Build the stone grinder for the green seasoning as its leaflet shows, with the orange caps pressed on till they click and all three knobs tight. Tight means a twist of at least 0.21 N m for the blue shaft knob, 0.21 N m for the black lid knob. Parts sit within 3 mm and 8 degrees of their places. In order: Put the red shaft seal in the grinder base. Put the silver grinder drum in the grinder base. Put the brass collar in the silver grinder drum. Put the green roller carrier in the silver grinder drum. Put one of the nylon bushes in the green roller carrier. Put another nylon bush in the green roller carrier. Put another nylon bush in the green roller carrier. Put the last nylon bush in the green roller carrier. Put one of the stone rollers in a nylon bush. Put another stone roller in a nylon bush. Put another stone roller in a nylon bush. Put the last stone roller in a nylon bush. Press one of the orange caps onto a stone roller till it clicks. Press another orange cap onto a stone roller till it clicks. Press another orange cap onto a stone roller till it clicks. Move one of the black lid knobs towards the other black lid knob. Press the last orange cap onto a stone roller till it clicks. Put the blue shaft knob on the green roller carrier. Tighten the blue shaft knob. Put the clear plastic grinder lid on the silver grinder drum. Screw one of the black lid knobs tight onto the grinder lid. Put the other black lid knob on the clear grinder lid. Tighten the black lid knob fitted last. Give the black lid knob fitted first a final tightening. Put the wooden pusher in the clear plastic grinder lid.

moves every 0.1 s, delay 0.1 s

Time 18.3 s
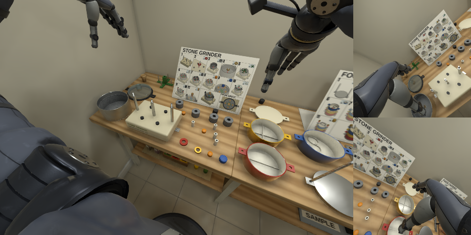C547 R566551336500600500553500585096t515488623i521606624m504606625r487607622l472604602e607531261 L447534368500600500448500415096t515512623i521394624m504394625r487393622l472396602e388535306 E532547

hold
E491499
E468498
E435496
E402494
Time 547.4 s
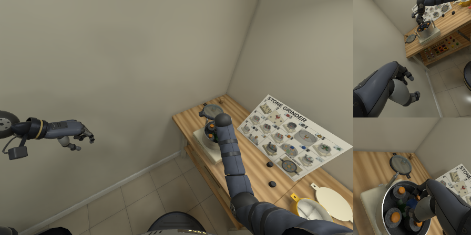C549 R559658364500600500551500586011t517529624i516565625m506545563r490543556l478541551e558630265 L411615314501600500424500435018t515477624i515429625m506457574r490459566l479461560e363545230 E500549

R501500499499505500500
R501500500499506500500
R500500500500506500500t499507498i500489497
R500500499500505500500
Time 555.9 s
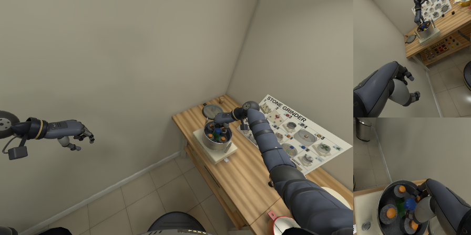C549 R561658363500600499405500532016t515524624i516565625m507545562r490542556l478542551e590614282 L410615314501600500424500435018t515477624i515429625m506457574r490459566l479461560e363545231 E500549

R500500500500519500500
R500500500500529500500
R500500499500532500500
R500500500500532500500t507513498r500501500
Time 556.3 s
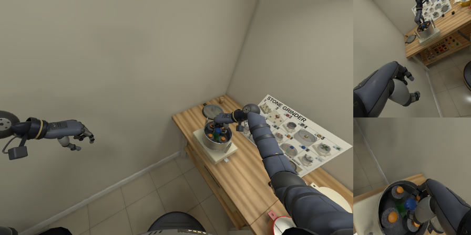C549 R561658363500600499416500554016t511524624i516564625m507545562r489542556l478542551e590618276 L410615314501600500424500435018t515477624i515429625m506457574r490459566l479461560e363545231 E500549

R501500500500531500500t510513498
R502500501501530500500
R502500501501527499500
R502500500500519499500
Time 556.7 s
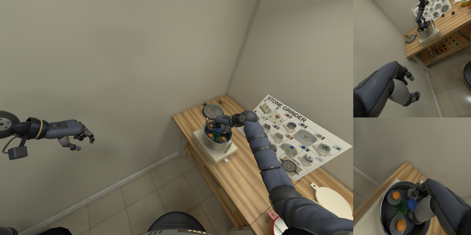C549 R560659363498600499449500586013t516526624i517563625m507545562r490543556l478542551e588624268 L411615315501600500424501435018t515477624i515429625m506457574r490459566l479461560e364545231 E500549

R503500500500512499500
R503500500500509499500t498506498
R502500500500508499500i500491497
R502500500500508499500
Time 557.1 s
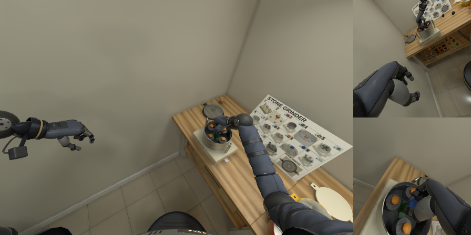C549 R559659362499600500469500595007t518531623i517561624m507545562r490543556l478542551e583627264 L411615314501600500424500435018t515477624i515429625m506457574r490459566l479461560e363545230 E500549

R502500500500508499500
R501500500500508500500
R501500500500508500500
R502500500499508499500t500507499i501490498
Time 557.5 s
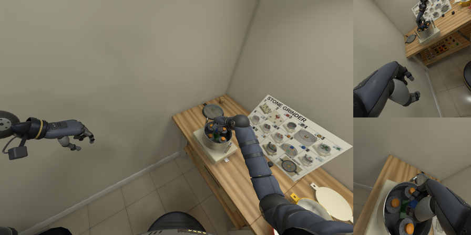C549 R558659363498600500482499598006t517532623i516560624m507545562r490543556l478542551e579628263 L411615314501600500424500435018t515477624i515429625m506457574r490459566l479461560e363545230 E500549

R502500499499508499500i501491498
R501500499500508499500t499506499
R500500499500508499500t499507498i501490497
R501500499499507500500i501490497
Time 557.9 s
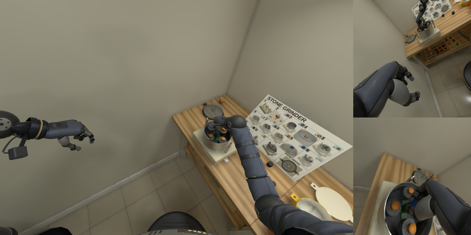C549 R557658363499600500494499600000t517536623i516557624m507545562r490543556l478542551e576629263 L411615314501600500424500435018t515477624i515429625m506457574r490459566l479461560e363545230 E500549

R502501500499509500500t499506498
R501501501499516499500
R501501502499522499500i501493498
R502501502500524499500t499504499
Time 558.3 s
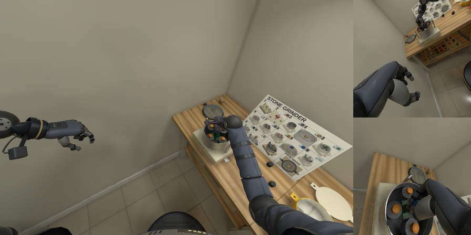C549 R557658363498600500509500600000t517539622i517553623m507545562r490543556l478542551e571630263 L410615314501600500424500435018t515477624i515429625m506457574r490459566l479461560e363545230 E500549

R501500502500525499500t499500501i500499500
R502500503499527500500t499498501i500501500m500500501l501500501
R503501503499528500500t500499501m500500502r500499501
R503501503500529499500t500501500i500500501m500499502l501499502
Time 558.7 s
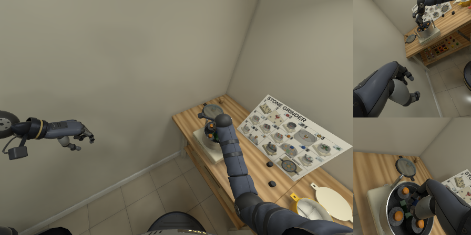C549 R557659365498600500546501589000t516538623i517550623m507545562r490543556l478542551e560630266 L410615315501600500424500435018t515477624i515429625m506457574r490459566l479461560e363545231 E500549

R503500503500528499500t500504499i500499500l500499501
R500500499500491500500i500499500m500500499
Rt500505499i500498500r500501499l500501499
R501500497
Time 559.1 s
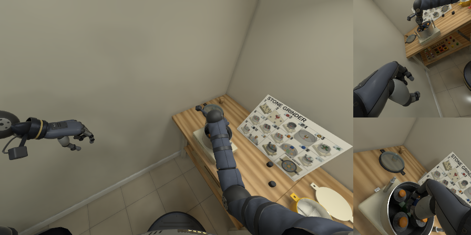C549 R557659366499600500564501577000t516538623i517550623m507544564r490542557l478541552e554629268 L411615314501600500424501435018t515477624i515429625m506457574r490459566l479461560e364545230 E500549

Ri500497499
Rt500505499i500496499r500500499
R500500500500500500500t500504499i500498499
Rt500497500i500506501m500499503r500498502l500499501
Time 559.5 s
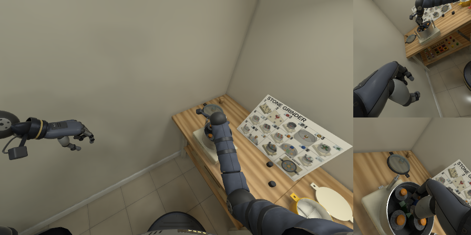C549 R557659365499600500558500581000t516538623i517550624m507545563r490543556l478542551e555630267 L410615314501600500424500435018t515477624i515429625m506457574r490459566l479461560e363545230 E500549

Rt499487501i498518502m499499507r500499504l501499504
Rt500483501i498522502r500498506l501498508
Rt500486501i498520501r500499504
Rm500500502l500499504
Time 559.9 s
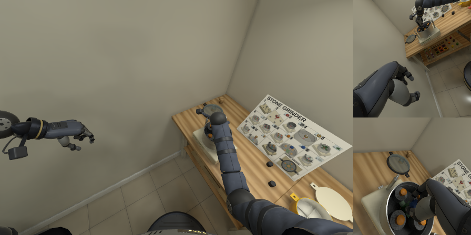C549 R557659366499600501558500581016t515525624i515569626m506544570r490541561l479540557e555630268 L410615315501600500424500435018t515477624i515429625m506457574r490459566l479461560e363545231 E500549

Ri500503500m500500502r500500502
Ri500499500m500500502r500500502
Rm500500503r500500502
Rr500500502
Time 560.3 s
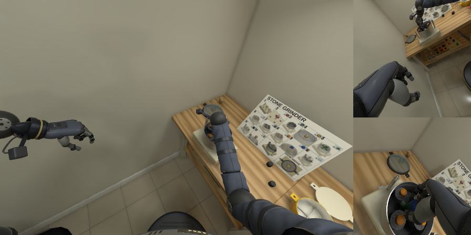C549 R557659366499600501558500581024t515520624i515574626m506543572r490540564l478539559e555630267 L410615315501600500424500435018t515477624i515429625m506457574r490459566l479461560e363545231 E500549

Rm500500502r500500502
hold
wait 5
R500500499500496500500
R502500498500486500500
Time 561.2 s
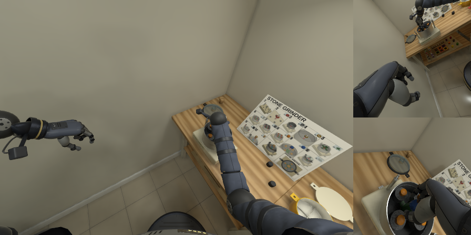C549 R557659366498600501558500582024t515520624i515574626m506543574r490540566l478539559e555630267 L410615314501600500424500435018t515477624i515429625m506457574r490459566l479461560e363545231 E500549

R505500498500478500500
R506500497500475500500
R506500498500475501500
R504500499500476501500
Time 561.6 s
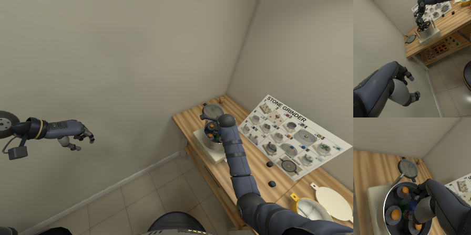C549 R558659364499600500529500596024t515520624i515574626m506543574r490540566l478539559e563631265 L410615315501600500424500435018t515477624i515429625m506457574r490459566l479461560e363545231 E500549

R503500500500477500500
R503500500500478500500
R503499500500478501500
R502499499500478501500
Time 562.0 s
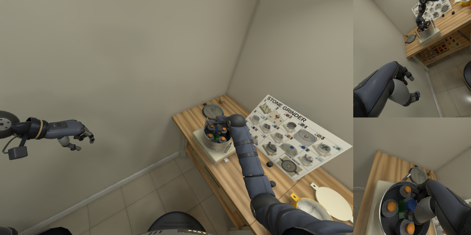C549 R560659364499600499490501600024t515520624i515574626m506543574r490540566l478539559e576628265 L410615314501600500424500435018t515477624i515429625m506457574r490459566l479461560e363545231 E500549

R502500499501478501500
R502501499500478501500
R501500499500483501500
R500499500500492500500
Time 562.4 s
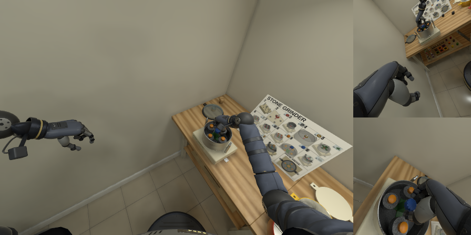C549 R561659364499600499463500593024t515520624i515574626m506543574r490540566l478539559e583626266 L410615315501600500424500435018t515477624i515429625m506457574r490459566l479461560e363545231 E500549

R500500499500498500500
hold
hold
hold
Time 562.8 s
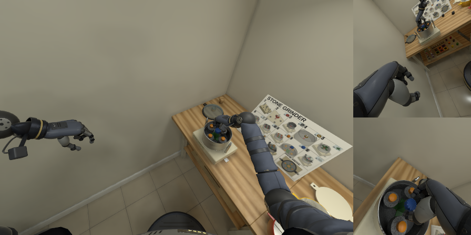C549 R561659364498600499459500591024t515520624i515574626m506543574r490540566l478539559e585625267 L410615315501600500424500435018t515477624i515429625m506457574r490459566l479461560e363545231 E500549

hold
R500500499
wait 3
Rt500505500i500494500
hold
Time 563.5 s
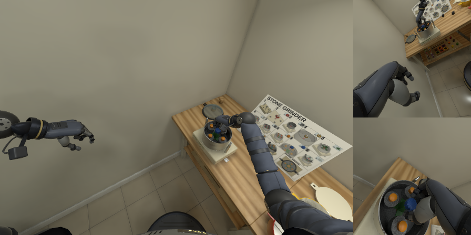C549 R561659363498600499459500591023t515520624i515574626m506543574r490540566l478539559e585625266 L410615315501600500424500435018t515477624i515429625m506457574r490459566l479461560e363545231 E500549

Rt500505500i500494500
Rt499500500i500494500
Rt500499500i500494500
Rt500503499i500496499
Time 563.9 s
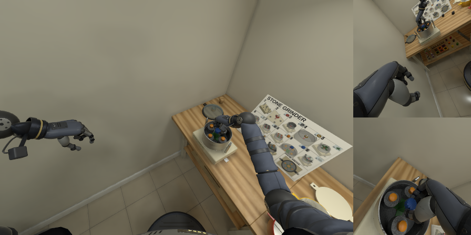C549 R561659363498600499459500591017t515523625i515567626m506543574r490540566l478539559e585625266 L410615315501600500424500435018t515477624i515429625m506457574r490459566l479461560e363545231 E500549

Rt501508499i501493498m500500498r500500498l500500499
Rt500511498i501490497m500500497r500500497l501500497
Rm500500497r500500497
Rt500512497i501489497m500500497r500500497l501501497
Rm500500497r500500497
